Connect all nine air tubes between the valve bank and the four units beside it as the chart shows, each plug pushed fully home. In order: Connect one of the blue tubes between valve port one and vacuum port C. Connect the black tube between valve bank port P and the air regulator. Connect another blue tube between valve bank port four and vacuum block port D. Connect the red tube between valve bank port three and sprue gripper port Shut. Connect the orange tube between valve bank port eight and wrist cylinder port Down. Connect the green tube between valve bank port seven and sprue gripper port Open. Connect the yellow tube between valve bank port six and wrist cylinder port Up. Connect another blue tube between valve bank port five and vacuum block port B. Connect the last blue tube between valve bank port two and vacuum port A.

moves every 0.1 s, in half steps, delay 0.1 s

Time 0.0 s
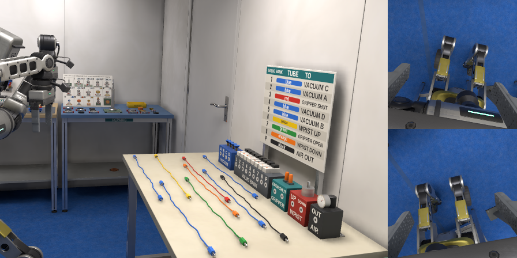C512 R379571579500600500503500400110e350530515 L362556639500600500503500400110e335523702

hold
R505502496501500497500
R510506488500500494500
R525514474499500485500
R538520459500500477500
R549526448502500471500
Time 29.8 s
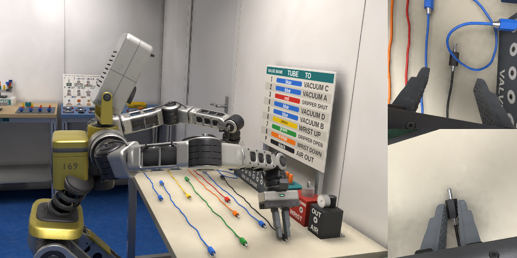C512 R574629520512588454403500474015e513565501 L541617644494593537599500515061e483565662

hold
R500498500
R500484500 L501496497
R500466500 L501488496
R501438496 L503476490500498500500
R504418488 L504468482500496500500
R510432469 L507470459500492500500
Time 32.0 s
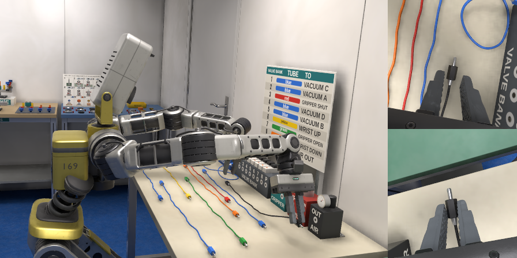C512 R579611505512588454403500474015e509561496 L544620633490593536596500527023e486568648

L500544506
L499534503
L499524498
L500514500
L500506500
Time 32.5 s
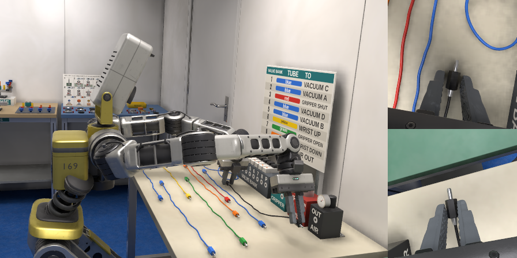C512 R579611505512588454403500474015e509561496 L544629634489593536596500528023e487573650

hold
hold
L500500500500500500489
hold
hold
hold
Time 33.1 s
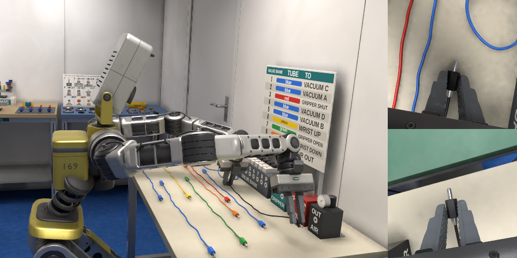C512 R579612505512588454403500474015e509561496 L544630634490593536596500528015e487573650

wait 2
L500496500
R501498502 L501484497
R501496504500496500500 L504468494499504498500
R503492509499486503500 L509446488499514498500
R507490512499474504500 L512430481499524498500
R508492516499468504500 L515434476501530497500
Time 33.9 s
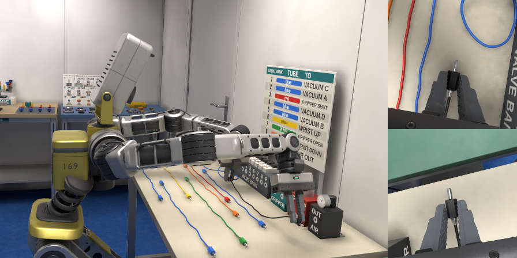C512 R580611506514588455405499470015e509560496 L545623633492593536597499524015e487570649

R506494517498466505500 L514446474501532497500
R506496517498464505500 L515462476501534496500
R505496515498464505500 L516472475501534496500
R507498514497464503500 L517484477499534496500
R508498516497464503500e493494492 L515494476499534496500
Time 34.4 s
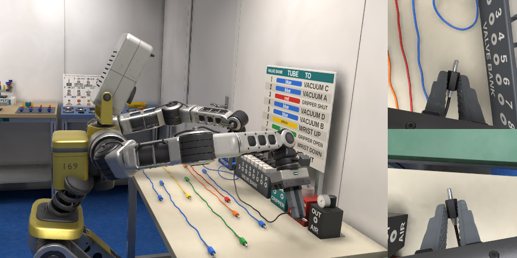C512 R581609511523588459419494441015e508560494 L548610626506593537600496494015e485563646

R506500517497464503500e493494492 L515500476499534496500
R505500515497464503500 L515500476499534496500
R505502513495464504500 L515500476499534496500
R505500515495464504500 L515500476499534496500
R506498517495466504500 L515500476497534497500
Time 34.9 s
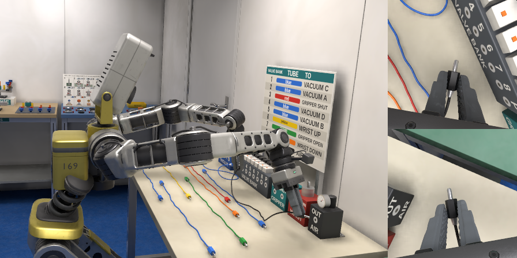C512 R583609515533588466444489418015e506559492 L552609620520592532592493463015e485561647

R505498515496466501500 L515500476497534497500
R505500515496464501500 L515500476499534498500
R505500515494464502500 L515500476499534498500
R505500515494464502500 L515500476497534497500
R504500516494464502500 L513500476497534497500
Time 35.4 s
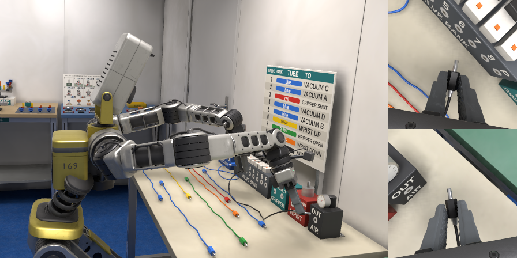C512 R585609519541587474474484405015e505560489 L556609613531592523576490435015e485562648

R504500516496464499500 L512500474497534497500
R504502516496464499500 L514502474497534497500
R503504514496464499500 L515504476497534499500
R505506515496466499500 L515506476497534499500
R508516516496468499500 L517516477496532499500
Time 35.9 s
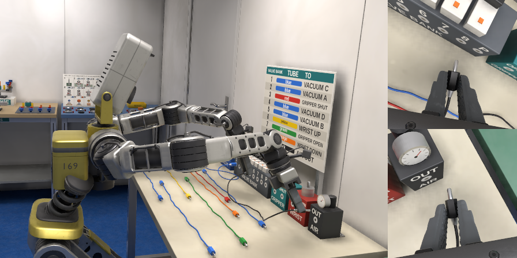C512 R586609523548586485507479402015e503562486 L560609606539592509551487415015e485564650

R512526515496470499500e503504501 L520528480496528499500
R516536514496478499500 L525536487497520499500
R519536512497488499500 L523538494499512498500
R516530509 L520530501
R512518504 L514518503
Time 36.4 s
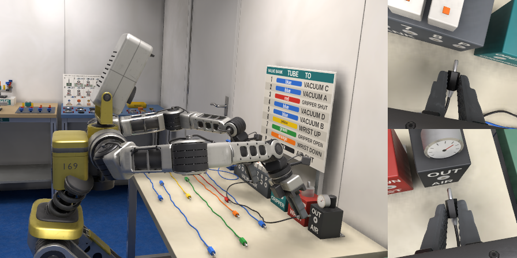C512 R589616527551586493529476407015e504564487 L565616602540592498531484406015e487570648

R505508502 L507508502
hold
hold
hold
R502500499501498502490 L502500499500502500490
R505500502499494503500 L504500501500504500500
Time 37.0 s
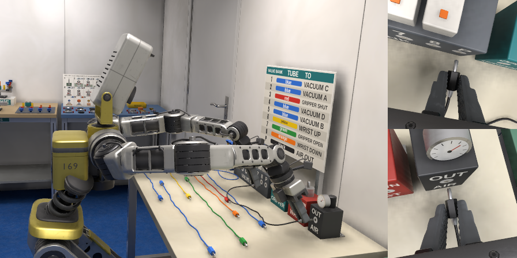C512 R591619528551586493529476408015e505565488 L567619602540592498531484406015e487571646

R508502504499494503500 L507502502
R510502505 L510500505
R512500504 L511500502
R512498504 L511500502
R510500503 L510500503
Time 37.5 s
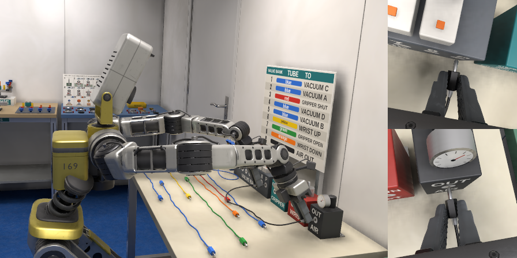C512 R593619528550587495533476409015e507565490 L570619603540592497529484406015e488572644

R510500503 L510500505499500498500
R512500504 L510500505
R515498505 L512498504
R517498505 L517498505
R515498505 L517498505501500497500
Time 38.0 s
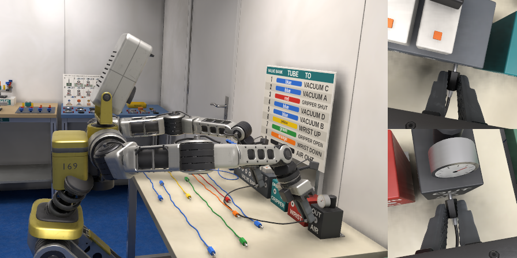C512 R595619529549587494532476409015e508565493 L572619603540592497529484406015e488573642

R517498507501498496500 L517498505
R520498508 L519498506
R520498508 L519498506
hold
R510498503 L507498502
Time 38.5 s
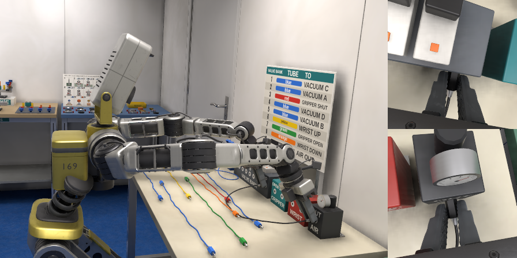C512 R597619529549587494533475409015e510565495 L574619604539592497529485406015e488574638

R505498502 L503498501
R500500500501500497500 L497498499
R498500501 L497498499
L497498499500500500500
hold
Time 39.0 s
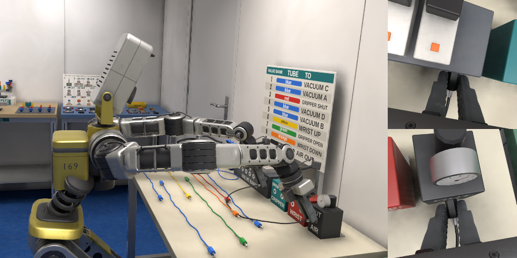C512 R597619529550587494532475409015e509565494 L574619604541591497529484406015e488573641

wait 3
R497500499
R496500499
hold
hold
R500498500500500500500
hold
hold
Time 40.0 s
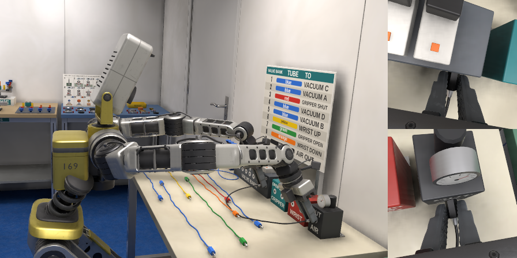C512 R597619529550586494532475409015e509565493 L574619604541591497529484406015e488573641

hold
R498498501500500500510 L496498499500500500510
R498498501500500500506 L496498499500500500506
L497498499
hold
R499500498 L500500500
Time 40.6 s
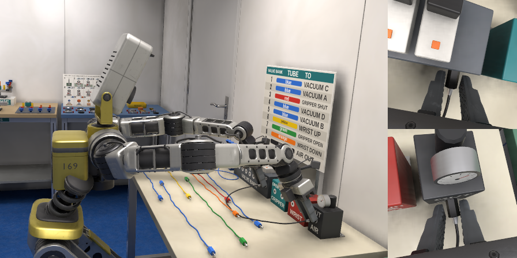C512 R597619530550586494532475409021e509565493 L573619604541591497529484406021e488573641

R491488499 L492488501
R481474500 L484472504
R470462506503510501500 L470460522501490502500
R462458512503522503500 L457458539501478502500
R462468518503530503500 L453468553503470501500
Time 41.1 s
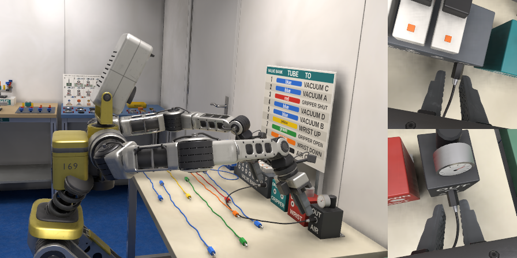C512 R592613530549587493528477407021e507563491 L568613607540591500534485407021e487569646

R466482519505536502500 L454482555503466503500
R469494515506538504500 L458494554503462503500
R471496515506538504500 L459498551503462503500
R472498516505538502500 L461500550503462503500
R472500516507538502505 L463500550503464503505
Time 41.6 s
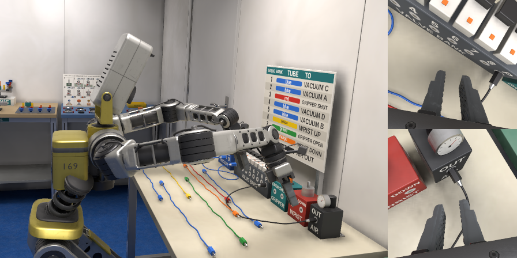C512 R583609535542589481496482402021e508559494 L557609621537592514562487423021e483563660

R471500515507538502500 L462500548504464505500
R473500514506538500505e504486518 L460500548504462505505
R473500514506538500500 L460500548501462504500
R471500515506538500506 L462500548501464504506
R472500516506536500500 L464500547502464506500
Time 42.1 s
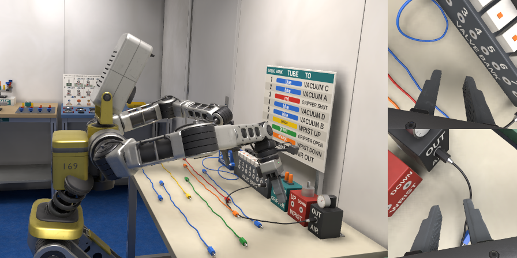C512 R576609539534590473461487409037e509556499 L546609634527592528585491449037e479560667

R473502514506536500507 L463500545502462506507
R473502514506538500500 L461500546501462504500
R473500514506538498507 L462500548501462504507
R475502513506538498500 L464502547501464504500
R475504513506538498506 L465504544501464504506
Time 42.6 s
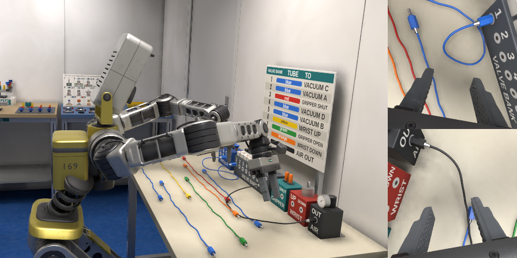C512 R568609543525591468432493427051e511555503 L536609647512593535598495481051e475559674

R475508513506538498500 L465508544501462504500
R475512513505536496503 L465512544499462504503e484496521
R475518513505536496500e504496511 L466516540499466504500e484496521
R477520513505534496500 L469518537499468504500
R483520511504528499500 L475522530499472504500
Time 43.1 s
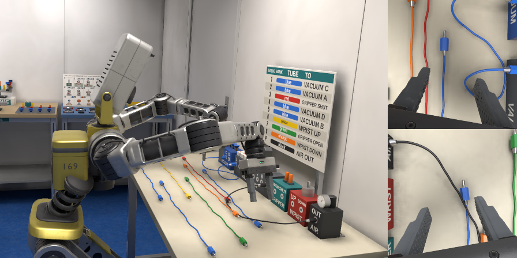C512 R562612546516592465411498454060e512555506 L527612659497593537599498514060e471559680

R488522507502522499500 L483522523499478503500
R492516503501514497500 L490516514501486502500
R494512502502508499500 L494512506501492502500
R498508501502504499500 L498508501500496500500
hold
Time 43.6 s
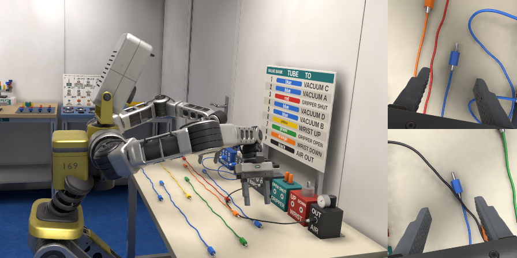C512 R559617548512593465405500468060e513556507 L524617663489593536596500529060e470561683

L500500500
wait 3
R502500499
R503500501
R503500501
hold
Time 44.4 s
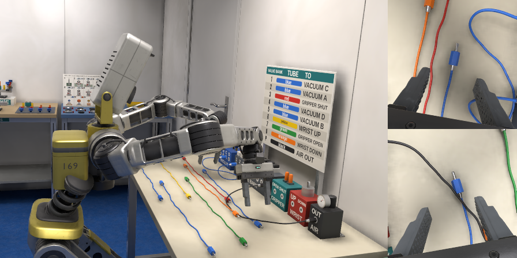C512 R559617548512593465405501468060e513556507 L524617663489593536596500530060e470562683

hold
L497504510500500500463
L494512519
L491524527
L489534529
L491538522
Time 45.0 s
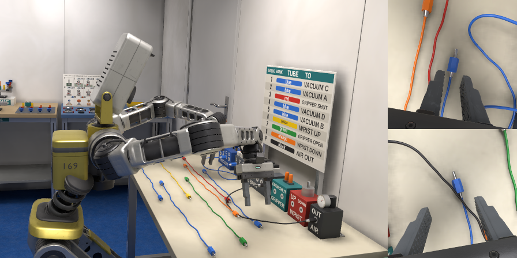C512 R559617548512593465405501468060e513556508 L523620667489593536595500530023e468563686

L495536515
L498530507
L501522502
L500516500
L500510500
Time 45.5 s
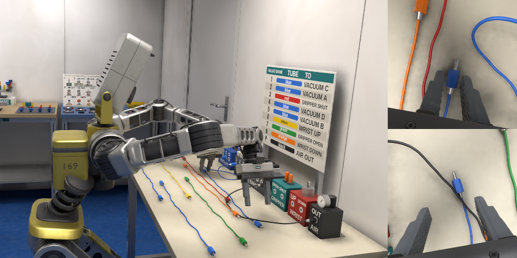C512 R559617548512593465405501468060e513556508 L521628670489593536596500530023e467567689

hold
L500502500
L500500500500500500490
hold
hold
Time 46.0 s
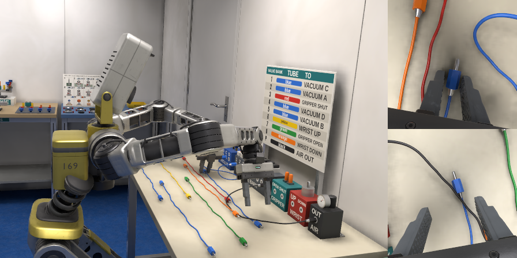C512 R559617548512593465405501468060e513556508 L521630670489593536596500530015e467568689

hold
L500500500500500500496
hold
L500498500
R498496505 L500486500
R494490513 L499468503
R489482527 L497442514
R485476541500502500500 L493424528
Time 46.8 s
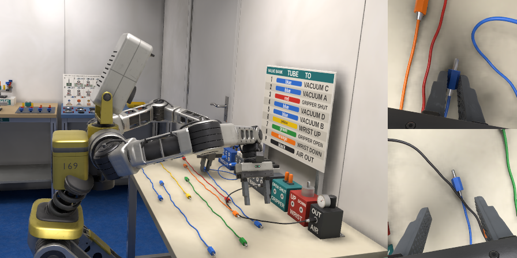C512 R559616549512593465405501468060e513555508 L521626670489593536596500530015e466566689

R479472561 L487422547e469460513
R472474576 L483434564501500502500e460452514
R466482589500502500500 L478460576
R464490596 L477486585500502500500
R465498598499502503500 L476502592
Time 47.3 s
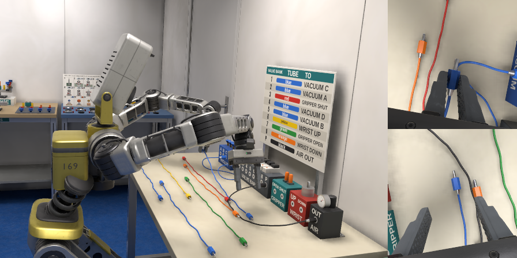C512 R553610566512593465405501470060e515552521 L518609684489593536596500529015e458557693

R465500598e499494585 L474500594
R464500596500502500500 L475500596
R464500596 L474500599500502500500
R464502596500502500500 L474500599
R467502593 L473500597
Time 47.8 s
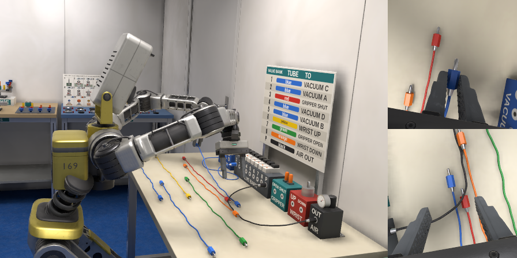C512 R543609593511593464404500471060e515551544 L511609710489593535596500528015e446560702

R470502583500502500500 L476500592
R475500571 L479500582502502499500
R479500554 L482500568e485500505
R484502538 L485500552
R492502520 L491498535
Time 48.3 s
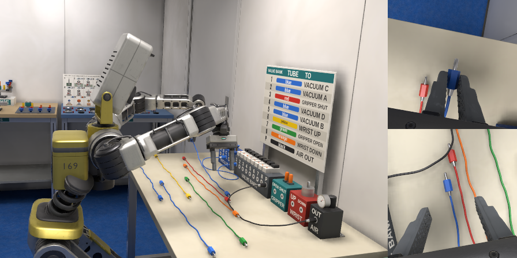C512 R536609613510592463404499473060e510555564 L505609733490593536596500527015e439562706

R499500509502502499500 L495500521
L497500510
R500500500500500500500
hold
hold
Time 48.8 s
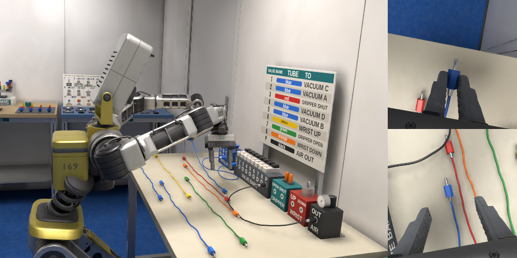C512 R535610616510593464404500473060e508556567 L504609738490593536596500527015e438563706

R505510492500498500463
R514524484
R518544479 L502500499
R518558479
R514560484500498500500
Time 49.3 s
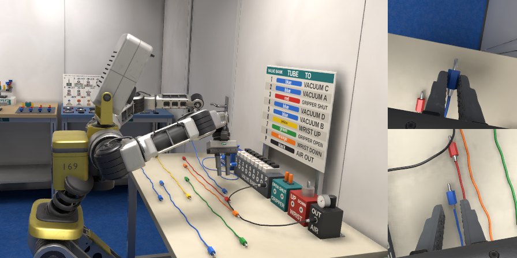C512 R537616613510593464404500473023e511558564 L504609738490593536596500527015e438562706

R507552491
R502542495
R501534497
R502522499
R500514500
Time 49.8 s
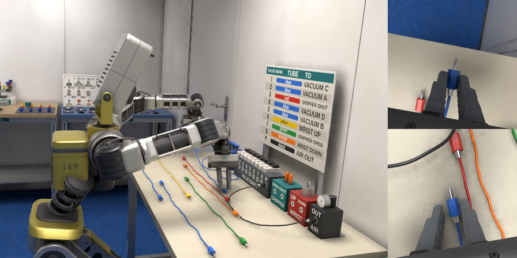C512 R539628611510593464404500472023e514564563 L504609738490593536596500527015e438563706

hold
R500502500
R500500500502500499490
hold
R500498500500500500500
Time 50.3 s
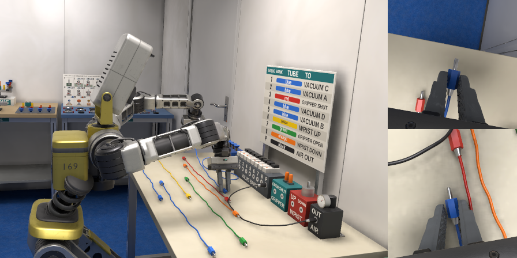C512 R539630611511593464404500472015e514565562 L504609738490593536596500527015e438563706

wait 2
R500500500500500500496
R501498502
R501484502 L501500497500502500500
R502466506500496500500e491478505 L505500492500506500500
R507442512500484500500 L516498479500516500500
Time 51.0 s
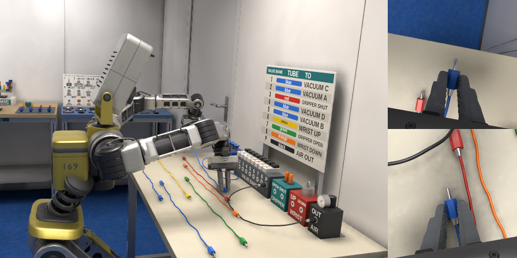C512 R539628611510593464404500472015e514564563 L504609738490593536596500526015e438563706

R510426522500472500500 L524498466500526500500
R511432526500464500500 L527498458500532500500
R511446526500462500500 L529500458498536501500
R511464526500462500500 L529500458498538501500
R511476526500462500500 L527500458500538500500
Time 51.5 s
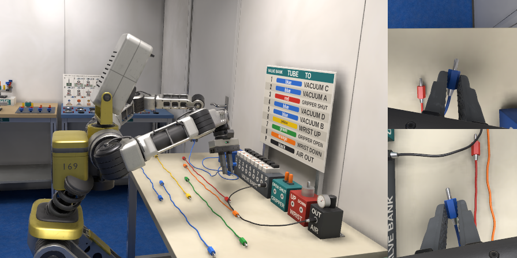C512 R542612616519593468414500448015e510556565 L510609730499593538600500503015e439562706

R511488526500462500500 L527500458499536498500
R511496526499462498500 L527500458497536499500
R509500526500462500500 L527500458498536501500
R509500524500462500500 L527500456500536500500
R509500524502462499500 L527500456500536500500
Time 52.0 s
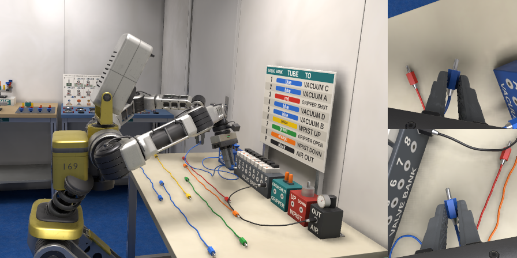C512 R545609623529593476438499422015e508555567 L517609718511593535595500469015e439562705

R509500524502462499500 L526500459500538500500
R509500524500462500500 L526500459500538500500
R509500524500462500500 L526500459500536500500
R509500524500462500500 L526500459497536499500e509494495
R508500523500462500500 L525500457497536499500
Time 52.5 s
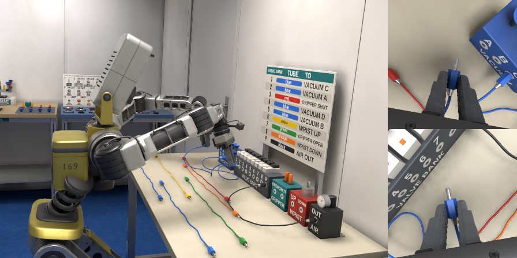C512 R547609630536593488469500405015e509556567 L524609707523593530579501438015e441562705

R508500523500462500500 L525500457500536500500
R507502525500462500500 L525500457500536500500
R507502525500462500500 L525502457500538500500
R504504524502462499500 L525506457500538500500
R508514523502464499500 L527516458500534500500
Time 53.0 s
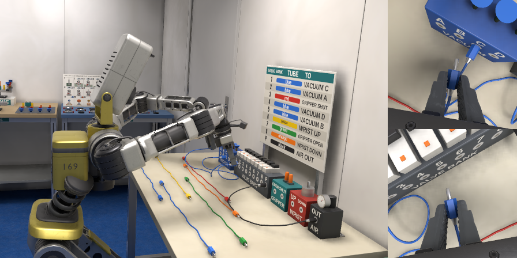C512 R549609636537593501505499400015e510558566 L531609695532593520553500415015e444562703

R511526524500468500500 L529526464499530498500
R516538522500478500500 L531538474499522498500
R519540517500486500500 L529540485500514500500
R517532511 L521532494
R513520506 L513520502500502500500
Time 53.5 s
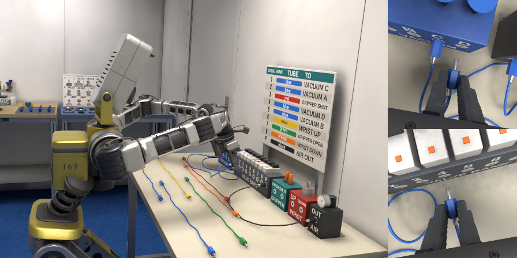C512 R552616642536593511530500404015e511564567 L538616687535593512531500405015e450565701

L505508502
L503504501
R500500500
L500500500
hold
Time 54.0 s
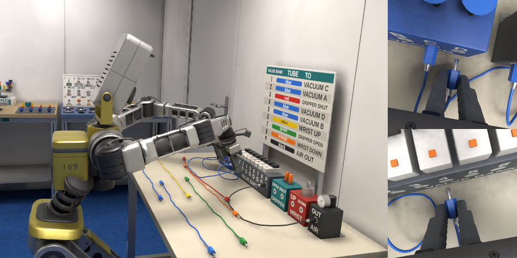C512 R554619643536593511530500405015e511566568 L540619687536593511530500405015e452566701

R500502500500498500490 L502498499500500500490
R503504501 L507498502
R507506502500500500500 L510500503
R510504503 L510500503
R510500503 L510500503
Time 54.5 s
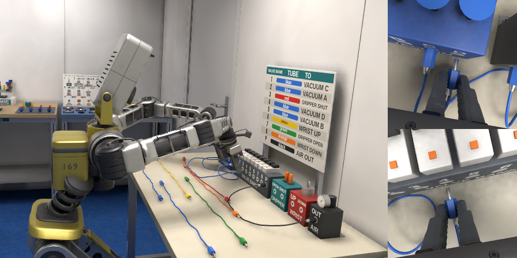C512 R555620643536593511531500405015e511566569 L542619687535593511530500405015e453566700

R510498503 L508500504
R510500505 L508500504
R510500505 L510500503
R512500504 L511498502
R514500503 L514498503
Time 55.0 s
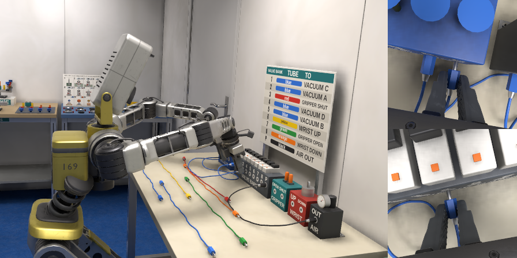C512 R557620644536593511530500405015e510568571 L544619688535593511530500405015e454567699

R517500505 L517498505
R515500505501500497500 L515498505
R517500507 L517498505501500496500
R521500505 L521498505
R519500506
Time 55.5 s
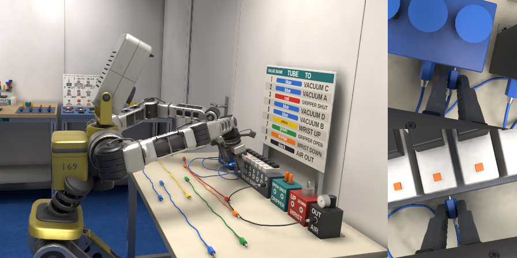C512 R559620644535593511530500405015e508569574 L545619688534593511530500405015e456567698

hold
R510500503 L509498501
R504500501 L504498501
R500502500501500497500 L499498498
R497502499 L497500499
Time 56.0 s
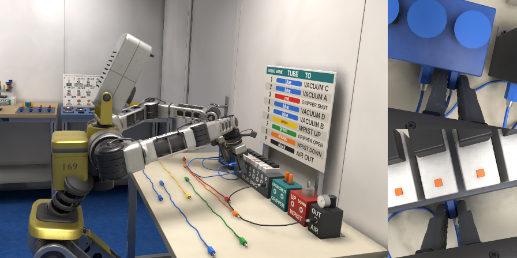C512 R560620645535593511530500405014e508569574 L546619689535593511530500405015e457567698

L497498499500500500500
hold
hold
R497500499501500502510 L497498499500500500510
R497500499501500502506 L497498499500500500506
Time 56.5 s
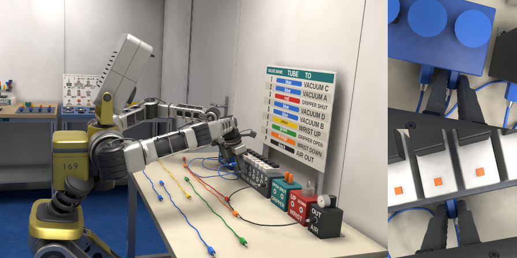C512 R560620645536592511530500405014e509569573 L546619689536593511530500405015e456567698

hold
hold
hold
hold
R500498500 L497498499
